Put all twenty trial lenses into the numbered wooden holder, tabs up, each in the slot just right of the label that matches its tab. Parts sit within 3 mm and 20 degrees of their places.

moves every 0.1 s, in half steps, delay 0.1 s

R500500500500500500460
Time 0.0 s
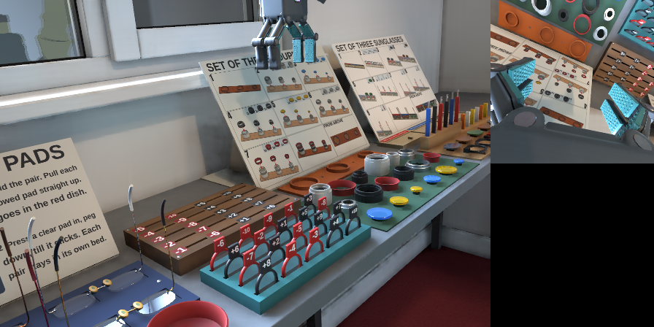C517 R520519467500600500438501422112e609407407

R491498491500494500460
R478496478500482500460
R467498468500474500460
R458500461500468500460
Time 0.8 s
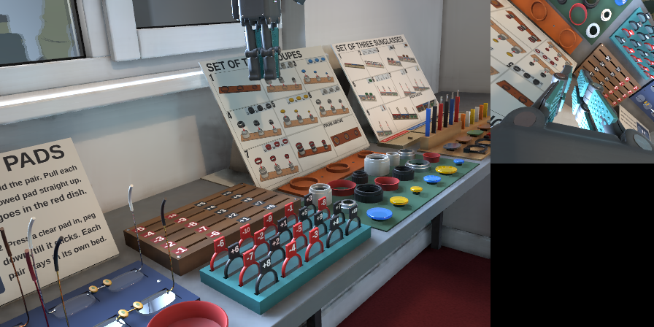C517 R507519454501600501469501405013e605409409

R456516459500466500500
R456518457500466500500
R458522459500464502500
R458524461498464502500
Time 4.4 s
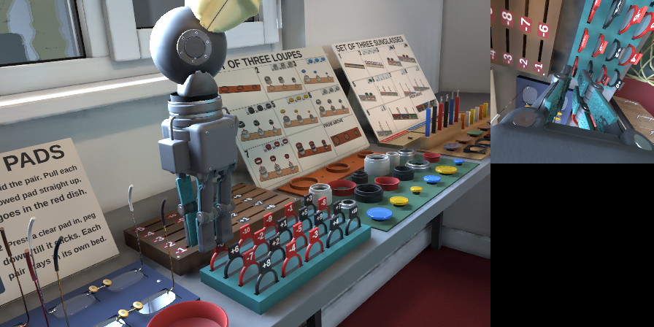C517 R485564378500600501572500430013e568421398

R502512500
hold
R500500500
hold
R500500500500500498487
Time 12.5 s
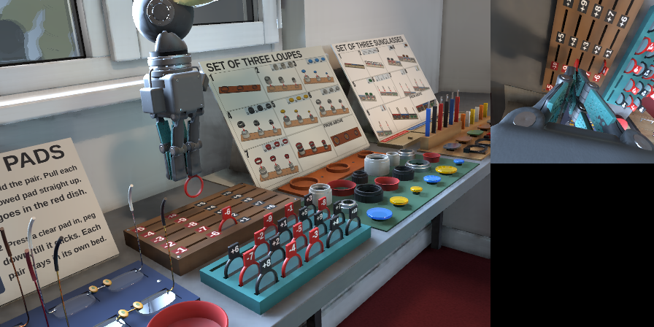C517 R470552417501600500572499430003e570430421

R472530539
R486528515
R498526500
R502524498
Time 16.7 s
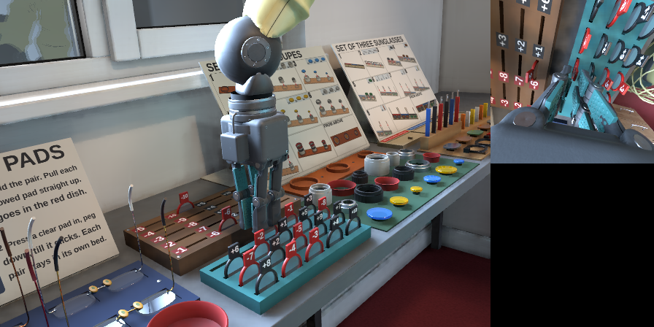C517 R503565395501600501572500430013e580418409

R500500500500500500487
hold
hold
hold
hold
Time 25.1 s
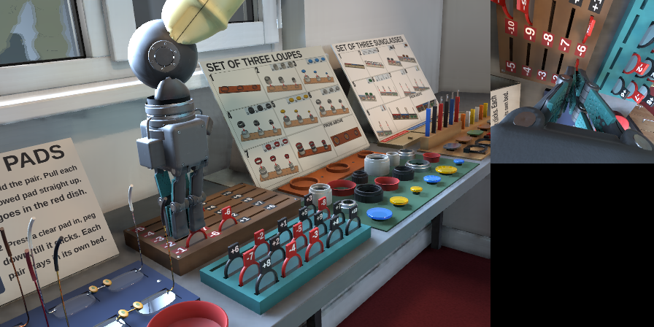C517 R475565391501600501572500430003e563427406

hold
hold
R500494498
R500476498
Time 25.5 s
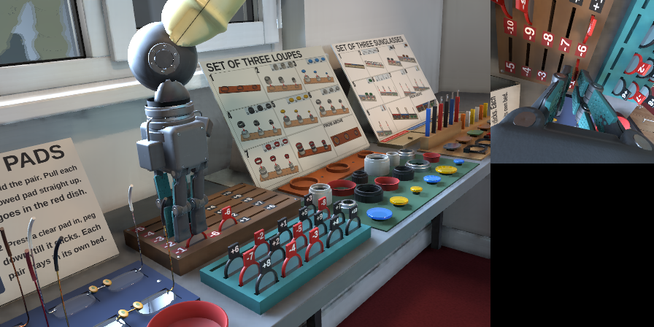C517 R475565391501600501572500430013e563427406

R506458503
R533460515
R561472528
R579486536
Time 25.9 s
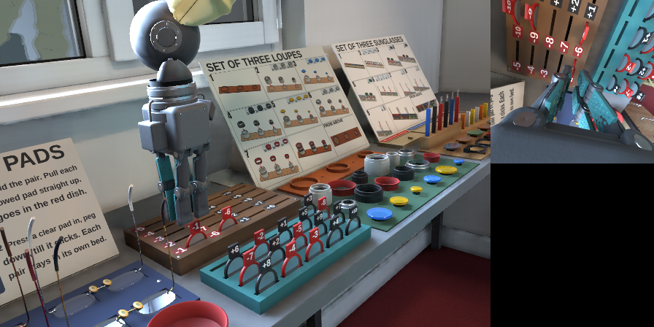C517 R480558393500600501572500430013e573422408

R586494539e571476531
R590498539
R590502541
R590506541
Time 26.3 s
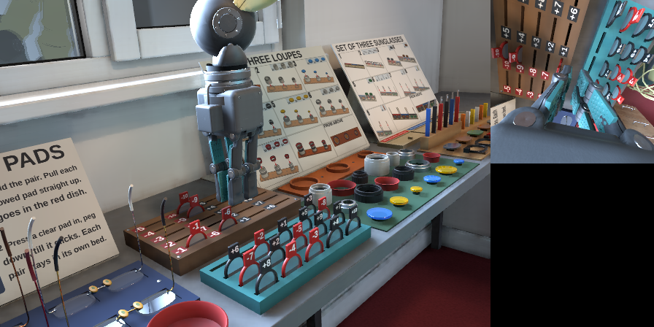C517 R497556401500600501572501430013e585418413

R586510539
R573514534
R554518526
R529532513
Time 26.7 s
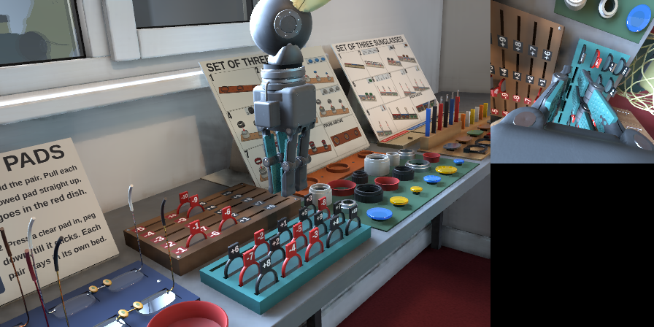C517 R517559410500600501572500430013e600415419

R510540503
R500528500
hold
hold
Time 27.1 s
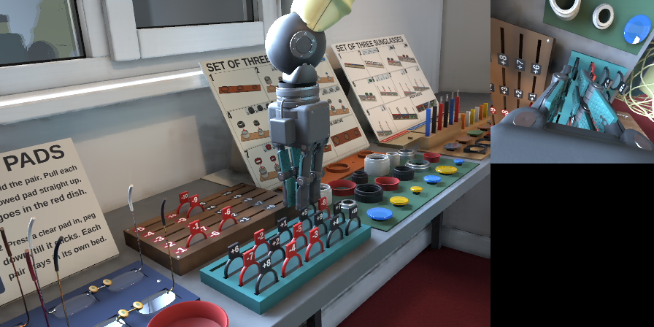C517 R519565411501600501572500430013e596416419

hold
R498500500500500500487
R500500500
hold
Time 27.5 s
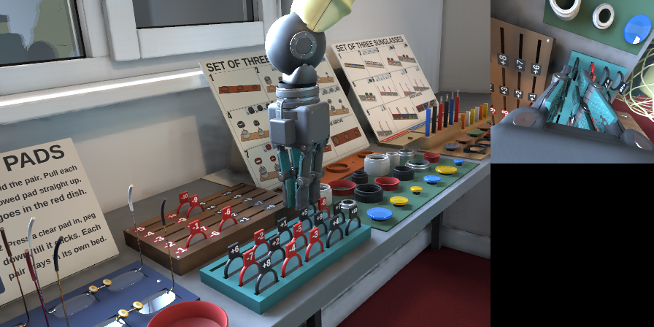C517 R519565411501600501572500430003e596416419

hold
hold
R500494500
R500484500
R500470498
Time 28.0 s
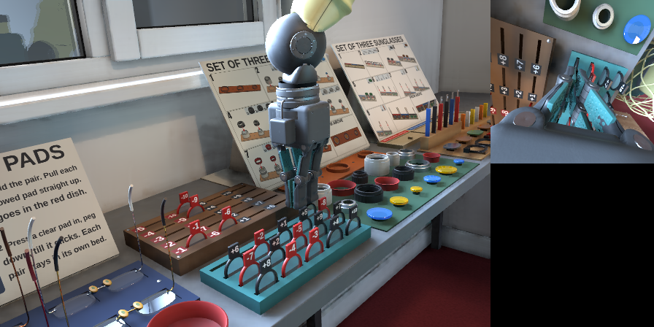C517 R519565411501600501572500430003e597416419

R494462501
R469468511
R441480522
R427488529
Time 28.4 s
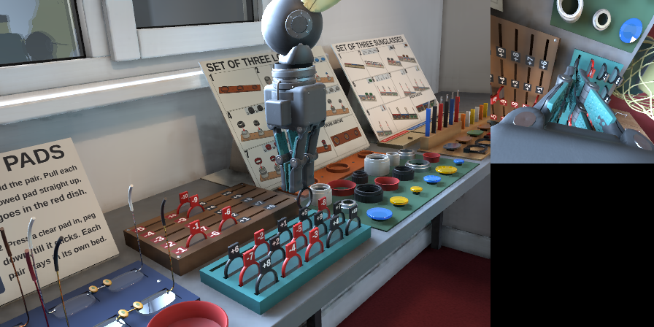C517 R517557412500600501572501430003e600415419

R423488530
R423490530
R423492528
R431498525
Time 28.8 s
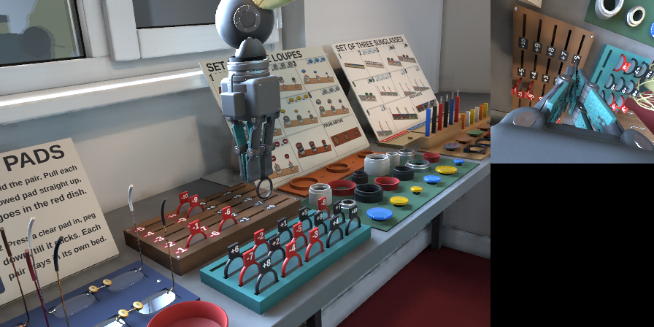C517 R500555419501600501572500430003e591420423

R446504521e464524514
R471514511
R492524503
R500524500
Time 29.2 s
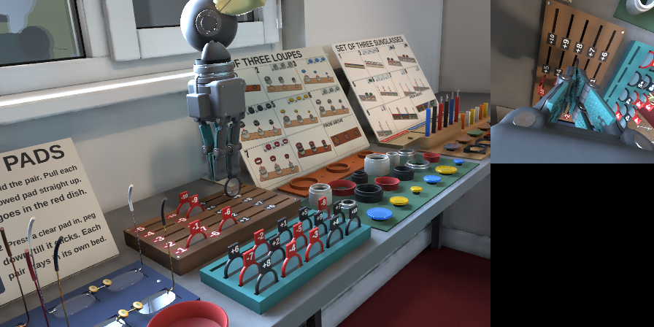C517 R488556423501600501572500430003e583425426

R500520500
R502512500
hold
hold
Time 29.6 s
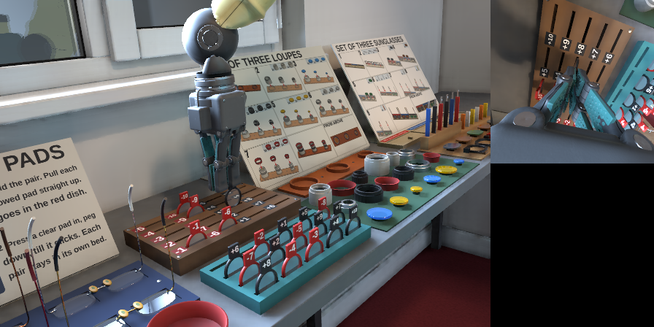C517 R488560423501600501572500430003e580427426

hold
R500514500
R500526500
R500522500
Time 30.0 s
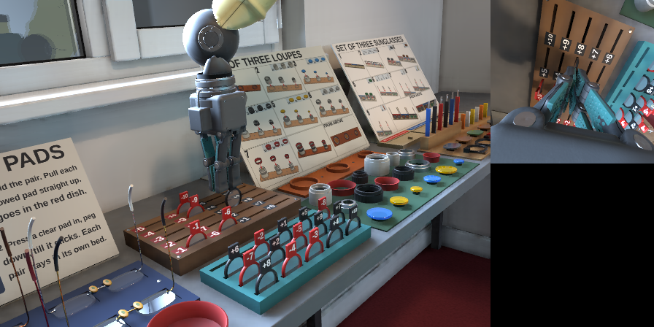C517 R488561423501600501572500430003e580427426

R500510498500500500514
R500500498500500500507
hold
hold
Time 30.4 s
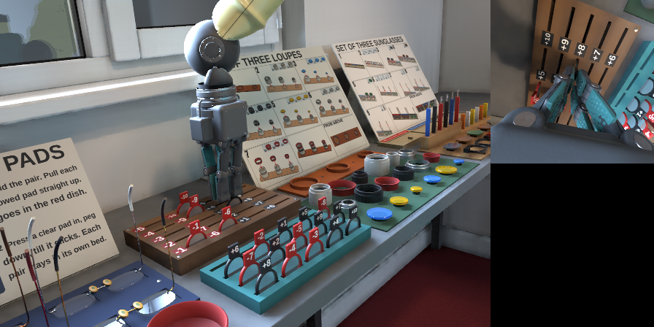C517 R488564423501600501572500431015e578428426

R500496500
R500476500
R501456494
R502454464
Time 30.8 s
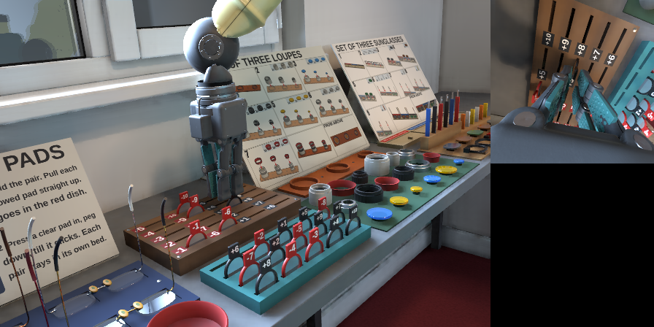C517 R488562423501600501572500430013e579427426

R501464430
R503476408
R504484398
R505494396
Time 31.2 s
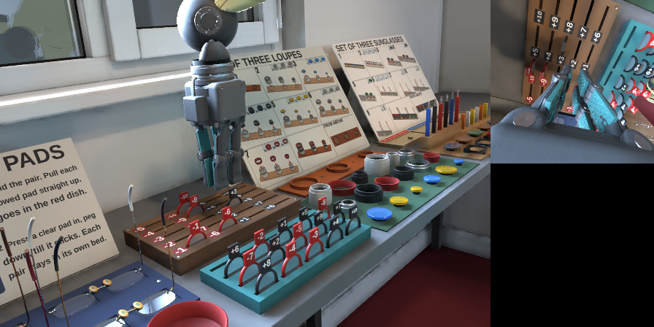C517 R489554407501600501572500430013e581420414

R503500394
R505506394
R504508398
R503512414
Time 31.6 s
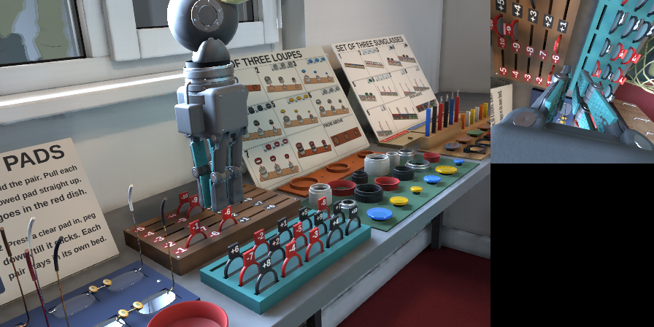C517 R490554384501600502572501430013e577417400

R503522436
R501544466
R501560490
R500544500
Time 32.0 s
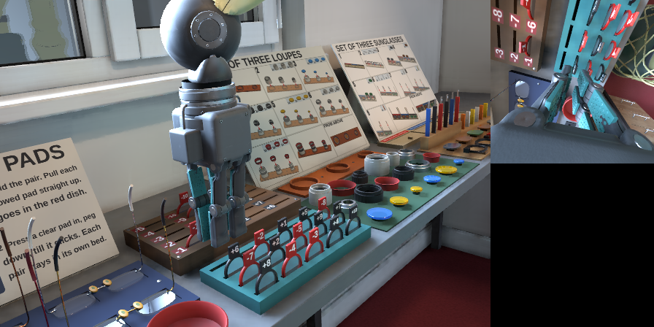C517 R491562373501600502572500430013e569419394

hold
hold
hold
hold
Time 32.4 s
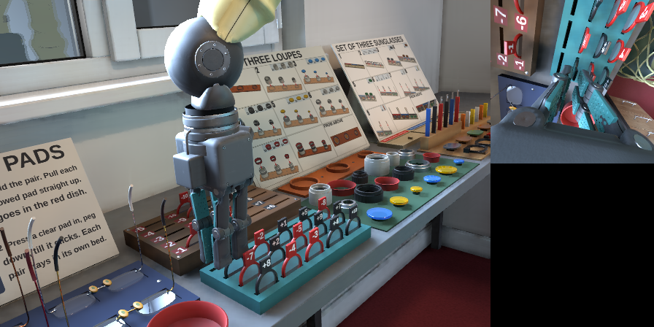C517 R491565373501600501572500430013e569419394

hold
R500500500
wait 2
R500500500
hold
R500500500500500500487
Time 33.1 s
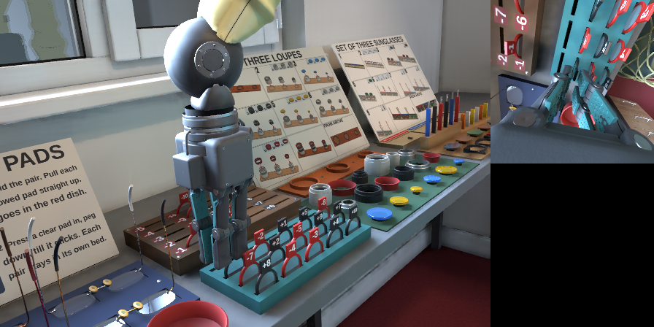C517 R490566373501600501572500430013e568420394

R500500500
hold
hold
hold
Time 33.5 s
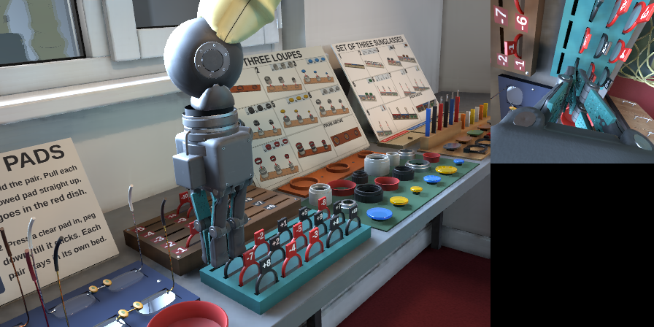C517 R490566373501600501572500430003e568420394

hold
R500496500
R500490500
R500478500e515494508
R500466500e523490508
R503450508e535484514
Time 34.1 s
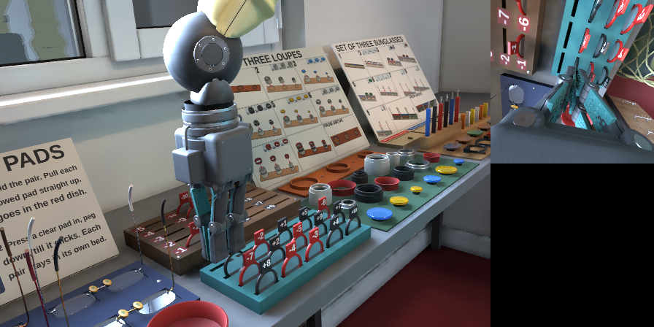C517 R490562373501600501572500430003e572418395

R509436527
R519440552
R528456575
R531476586
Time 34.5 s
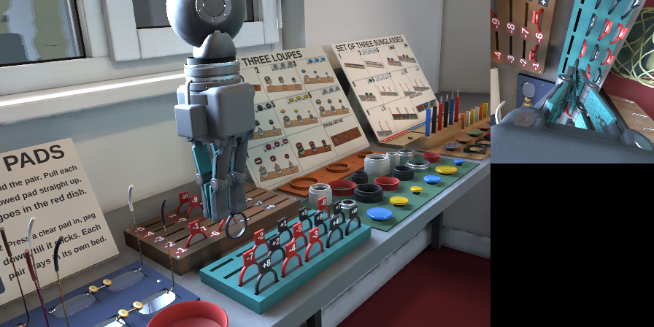C517 R493550381500600501572500430003e584414404

R533492592
R533502592
R535512592
R535518592
